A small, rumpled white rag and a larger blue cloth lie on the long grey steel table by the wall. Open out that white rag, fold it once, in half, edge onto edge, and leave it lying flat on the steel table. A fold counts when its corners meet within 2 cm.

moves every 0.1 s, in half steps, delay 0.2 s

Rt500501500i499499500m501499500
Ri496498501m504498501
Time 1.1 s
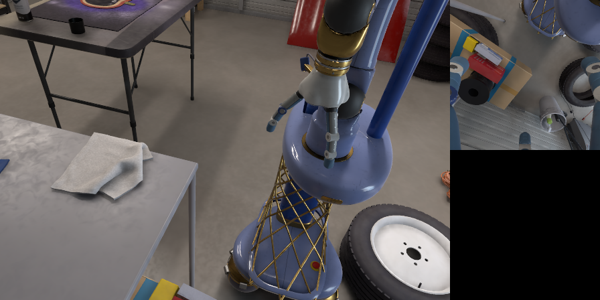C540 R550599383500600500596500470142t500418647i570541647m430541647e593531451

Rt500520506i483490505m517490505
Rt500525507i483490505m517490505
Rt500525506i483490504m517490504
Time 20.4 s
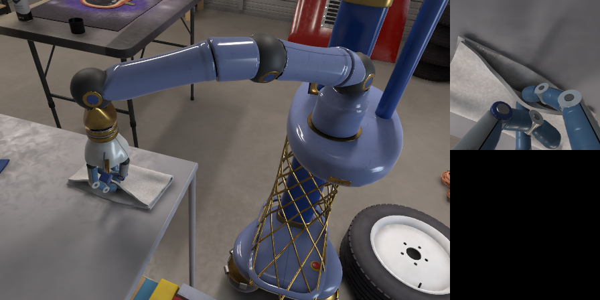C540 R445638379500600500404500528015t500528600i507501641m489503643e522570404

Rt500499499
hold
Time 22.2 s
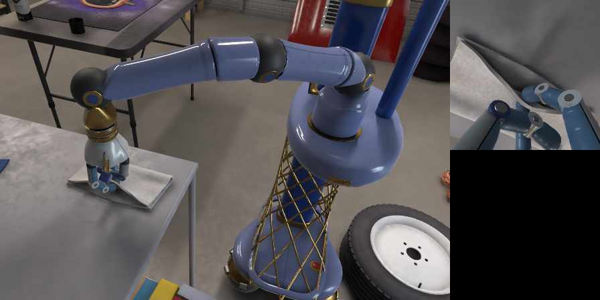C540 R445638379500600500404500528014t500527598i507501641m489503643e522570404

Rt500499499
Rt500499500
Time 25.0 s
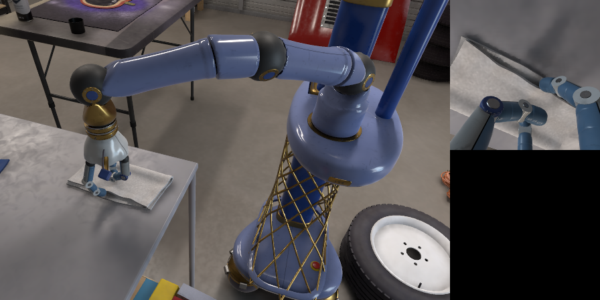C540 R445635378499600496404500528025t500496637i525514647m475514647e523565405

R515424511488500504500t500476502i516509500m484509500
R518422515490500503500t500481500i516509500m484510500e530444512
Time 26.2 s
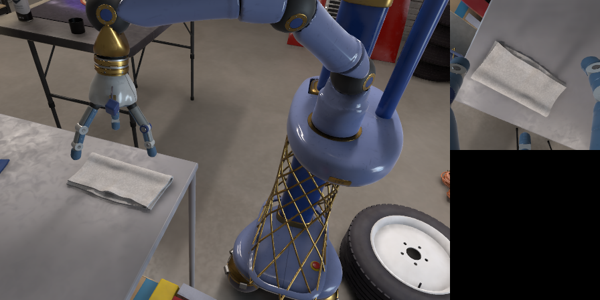C540 R449609382494598480404500528142t500418647i571541646m429541646e532546411

hold
hold
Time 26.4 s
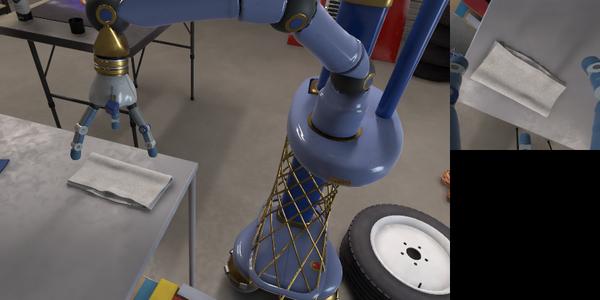C540 R449609382494598480404500528142t500417647i571541646m429541646e532546411

hold
hold
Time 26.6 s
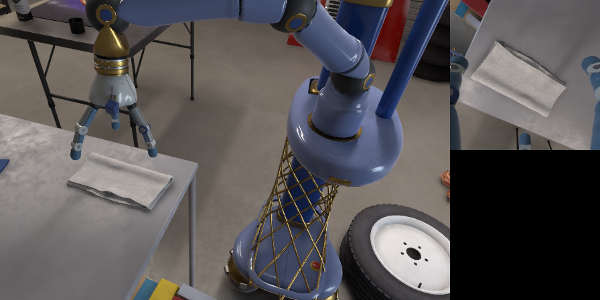C540 R449609382494598480404500528142t500417647i571541646m429541646e532546411

hold
hold
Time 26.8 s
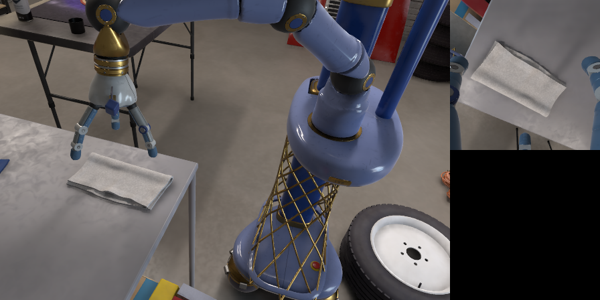C540 R449609382494598480404500528142t500417647i571541646m429541646e532546411

hold
hold
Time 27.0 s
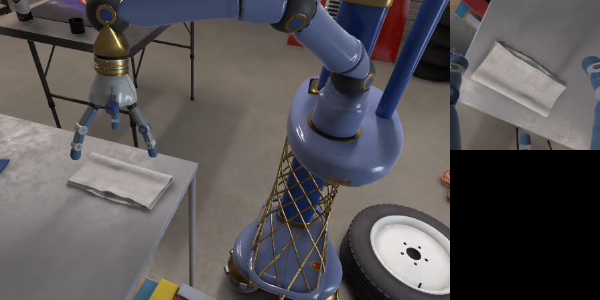C540 R449609382494598480404500528142t500417647i571541646m429541646e532546411

done
